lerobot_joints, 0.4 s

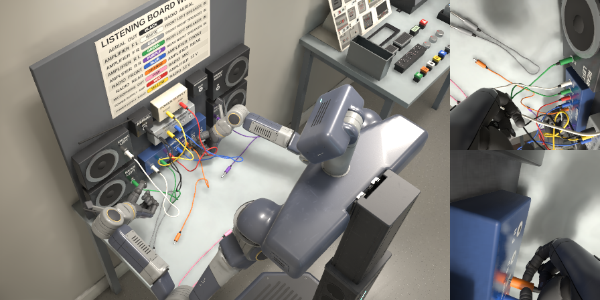R joints 20 37 -42 68 48 -64 129, 622 -34 100, 47 86 -23, 1 -26 -96, 0, tips 15 37 106, 19 58 108, 6 45 63, -10 43 56, -22 42 51. L joints 69 50 -58 85 97 -93 120, 499 239 255, 35 -94 3, 9 6 99, 12, tips 18 -28 106, 18 -67 108, 7 -44 74, -10 -40 66, -21 -39 59. Torso joints 571. Base. Camera -272 718 1571, 42 -45 -79, -71 -70 2
{"right_j1.pos": 20.0, "right_j2.pos": 36.8, "right_j3.pos": -42.4, "right_j4.pos": 68.5, "right_j5.pos": 48.4, "right_j6.pos": -64.0, "right_j7.pos": 128.9, "right_grip.pos": 0, "right_thumb_x.pos": 15.1, "right_thumb_y.pos": 36.7, "right_thumb_z.pos": 105.6, "right_index_x.pos": 19.2, "right_index_y.pos": 58.2, "right_index_z.pos": 107.8, "right_middle_x.pos": 6.2, "right_middle_y.pos": 44.9, "right_middle_z.pos": 62.6, "right_ring_x.pos": -10.1, "right_ring_y.pos": 43.0, "right_ring_z.pos": 55.6, "right_little_x.pos": -21.9, "right_little_y.pos": 41.9, "right_little_z.pos": 50.7, "left_j1.pos": 68.9, "left_j2.pos": 49.6, "left_j3.pos": -57.9, "left_j4.pos": 84.6, "left_j5.pos": 96.7, "left_j6.pos": -92.8, "left_j7.pos": 120.0, "left_grip.pos": 13, "left_thumb_x.pos": 17.7, "left_thumb_y.pos": -27.7, "left_thumb_z.pos": 106.1, "left_index_x.pos": 17.7, "left_index_y.pos": -66.7, "left_index_z.pos": 107.9, "left_middle_x.pos": 6.6, "left_middle_y.pos": -43.6, "left_middle_z.pos": 74.1, "left_ring_x.pos": -9.6, "left_ring_y.pos": -39.9, "left_ring_z.pos": 65.7, "left_little_x.pos": -21.2, "left_little_y.pos": -38.8, "left_little_z.pos": 59.3, "t1.pos": 571.0, "forward.pos": 0.0, "left.pos": 0.0, "turn_left.pos": 0.0}

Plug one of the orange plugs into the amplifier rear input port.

{"right_j1.pos": 18.8, "right_j2.pos": 38.9, "right_j3.pos": -41.6, "right_j4.pos": 65.7, "right_j5.pos": 49.4, "right_j6.pos": -63.1, "right_j7.pos": 128.1, "right_grip.pos": 1, "right_thumb_x.pos": 19.3, "right_thumb_y.pos": 52.7, "right_thumb_z.pos": 96.0, "right_index_x.pos": 21.4, "right_index_y.pos": 42.3, "right_index_z.pos": 97.8, "right_middle_x.pos": 6.2, "right_middle_y.pos": 44.6, "right_middle_z.pos": 63.2, "right_ring_x.pos": -10.2, "right_ring_y.pos": 43.2, "right_ring_z.pos": 55.2, "right_little_x.pos": -21.2, "right_little_y.pos": 41.1, "right_little_z.pos": 51.7, "left_j1.pos": 68.7, "left_j2.pos": 49.7, "left_j3.pos": -58.0, "left_j4.pos": 84.4, "left_j5.pos": 96.7, "left_j6.pos": -92.7, "left_j7.pos": 119.9, "left_grip.pos": 13, "left_thumb_x.pos": 17.6, "left_thumb_y.pos": -28.1, "left_thumb_z.pos": 106.0, "left_index_x.pos": 18.0, "left_index_y.pos": -66.8, "left_index_z.pos": 107.1, "left_middle_x.pos": 6.7, "left_middle_y.pos": -43.6, "left_middle_z.pos": 74.2, "left_ring_x.pos": -9.6, "left_ring_y.pos": -39.8, "left_ring_z.pos": 65.6, "left_little_x.pos": -21.0, "left_little_y.pos": -38.7, "left_little_z.pos": 59.3, "t1.pos": 571.1, "forward.pos": -0.1, "left.pos": 0.0, "turn_left.pos": 0.0}
